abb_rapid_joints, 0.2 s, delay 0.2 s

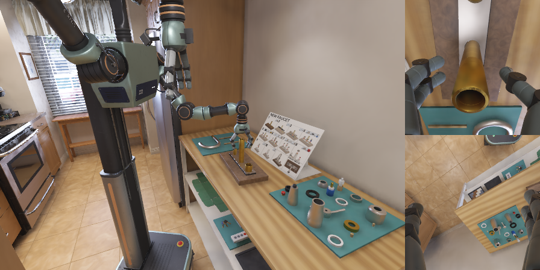R joints 5 139 118 -43 74 109, 380 -367 1430, 0 0 -100, 0 100 0, 126, tips 0 -75 146, 12 74 147, -12 74 147. L joints 28 -5 71 -6 -99 23, 564 202 1004, 0 3 -100, -93 -37 -1, 71, tips 0 45 145, 12 -44 147, -12 -44 146. Torso joints 938. Base. Camera 524 -860 1498, -16 92 -37, 99 16 -5
T_ROB_R: MoveAbsJ [5.3,139.2,118.5,-42.6,73.8,108.9], vmax, fine, tool0;
T_ROB_R: g_MoveTo 126.1;
T_ROB_R: Set_thumb [0.0,-74.9,145.6];
T_ROB_R: Set_index [11.5,73.6,146.7];
T_ROB_R: Set_middle [-11.5,73.6,146.7];
T_ROB_L: MoveAbsJ [27.7,-5.2,71.4,-6.1,-99.1,23.3], vmax, fine, tool0;
T_ROB_L: g_MoveTo 71.3;
T_ROB_L: Set_thumb [0.0,44.5,145.3];
T_ROB_L: Set_index [11.5,-43.9,146.7];
T_ROB_L: Set_middle [-11.5,-43.8,146.4];
Set_torso [938.4];
Set_base [0.0,0.0,0.0];

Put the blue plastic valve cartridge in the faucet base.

T_ROB_L: MoveAbsJ [28.5,-5.6,82.0,-7.4,-109.8,21.7], vmax, fine, tool0;
T_ROB_L: g_MoveTo 71.6;
T_ROB_L: Set_thumb [0.0,44.5,145.2];
T_ROB_L: Set_index [11.5,-44.3,146.6];
T_ROB_L: Set_middle [-11.5,-44.2,146.4];
Set_base [0.0,-0.1,0.0];
